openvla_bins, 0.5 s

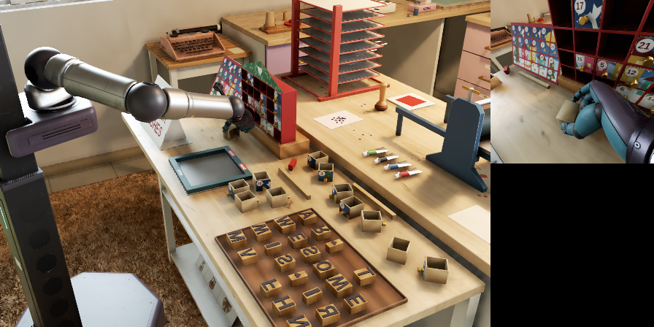R -45 -128 1766, -40 45 80, 75 -34 56, 28, tips 15 16 124, 15 74 126, 6 44 66, -10 41 59, -21 40 53. Base. Camera 788, -3 -87 -49

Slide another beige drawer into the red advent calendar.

127 124 107 103 114 92 35 128 128 128 128 128 128 128 129 126 128 129 127 128 129 126 128 128 128
